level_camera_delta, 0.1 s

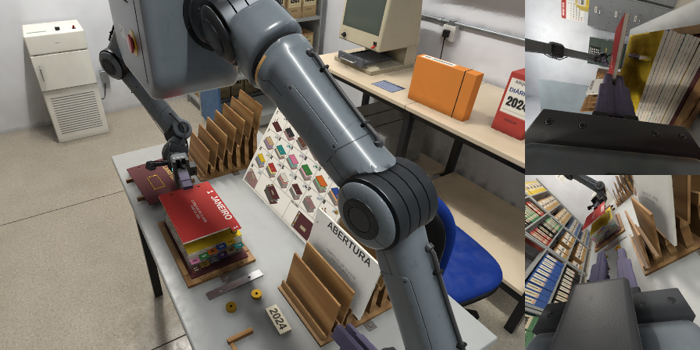R 151 635 413, -48 10 87, 80 46 39, 17. L -215 656 892, 35 0 -94, 0 100 0, 4. Base. Camera 773, 0 57 82, 100 0 0

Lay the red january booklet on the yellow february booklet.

R551500532507497484500 L501503501500500500496 B500500500
